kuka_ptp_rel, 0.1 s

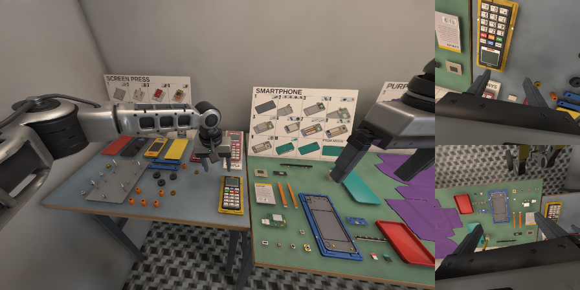R joints 104 73 -69 129 -64 113 -118, 289 -277 250, 0 0 -100, 0 100 0, 110. L joints 93 12 -100 79 95 -72 58, 488 -14 67, 5 -14 -99, 15 98 -13, 70. Torso joints 404. Base. Camera 127 -3 441, 80 -3 -60, -3 -100 0

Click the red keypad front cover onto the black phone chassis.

R: PTP_REL {A1 -0.20, A2 0.11, A3 -0.11, A4 0.17, A5 -0.22, A6 -0.21, A7 -0.05}
L: PTP_REL {A1 -0.66, A2 -0.07, A3 -0.29, A4 -3.39, A5 -1.76, A6 0.49, A7 -2.85}
SET_torso({t1 1.5})
